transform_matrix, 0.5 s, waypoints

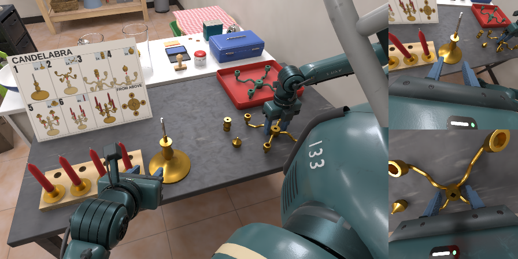R 330 -325 27, 0 0 -100, -47 -88 0, 58. L 397 151 186, 50 -65 -57, -79 -61 0, 44. Base. Camera 91 284 635, 52 -48 -71, -70 -72 -3
right matrix: 0.883 -0.468 0.001 0.330 -0.468 -0.883 0.003 -0.325 -0.001 -0.004 -1.000 0.027; gripper: 0.058
left matrix: 0.354 -0.790 0.501 0.397 -0.452 -0.613 -0.648 0.151 0.819 0.003 -0.574 0.186; gripper: 0.044
base: 0.000 0.000 0.000

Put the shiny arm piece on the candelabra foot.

right matrix: 0.883 -0.469 0.000 0.330 -0.469 -0.883 0.004 -0.325 -0.001 -0.003 -1.000 0.023; gripper: 0.049
